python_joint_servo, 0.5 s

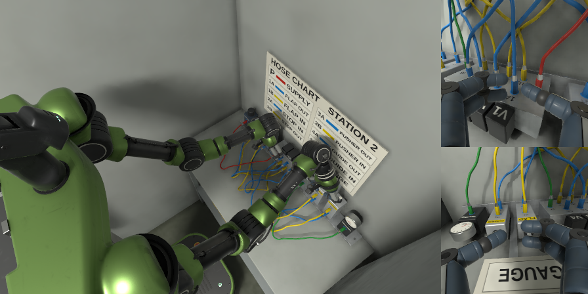R joints -10 36 71 -42 -106 -91, 684 -187 230, 9 0 -100, 0 100 0, 18, tips 0 -18 130, 12 16 131, -12 17 131. L joints -10 35 58 -15 -88 -82, 683 87 120, 7 -44 -89, 9 90 -44, 16, tips 0 17 129, 12 -16 130, -12 -16 130. Torso joints 742. Base. Camera 212 -380 1277, 22 48 -85, 83 -54 -10
right.servo_j([-0.177, 0.636, 1.248, -0.737, -1.853, -1.587])
right.gripper.move(0.018)
right.move_thumb(0.000, -0.018, 0.130)
right.move_index(0.012, 0.016, 0.131)
right.move_middle(-0.012, 0.017, 0.131)
left.servo_j([-0.170, 0.603, 1.006, -0.256, -1.541, -1.439])
left.gripper.move(0.016)
left.move_thumb(0.000, 0.017, 0.129)
left.move_index(0.012, -0.016, 0.130)
left.move_middle(-0.012, -0.016, 0.130)
torso.move(0.742)
base.move(0.000, 0.000, 0.000)

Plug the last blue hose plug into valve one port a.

right.servo_j([-0.176, 0.590, 1.341, -0.744, -1.873, -1.609])
right.gripper.move(0.024)
right.move_thumb(0.000, -0.021, 0.130)
right.move_index(0.012, 0.020, 0.131)
right.move_middle(-0.012, 0.021, 0.131)
left.servo_j([-0.170, 0.556, 1.136, -0.275, -1.611, -1.455])
left.gripper.move(0.017)
